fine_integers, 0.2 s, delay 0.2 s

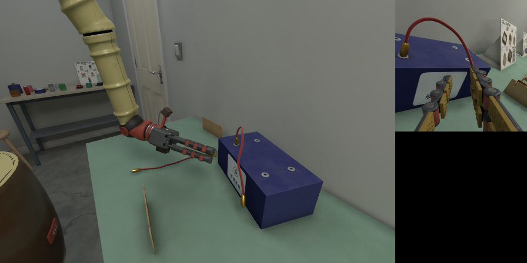R 637 -10 136, 70 -69 -18, -58 -71 40, 29. Base. Camera 446 -439 433, 31 85 -43, 93 -36 -4
63654,-1006,13638,19527,-3496,13636,2882,0,0,0

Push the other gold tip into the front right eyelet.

62609,-6446,11643,20777,-1148,13522,2882,-3,0,0
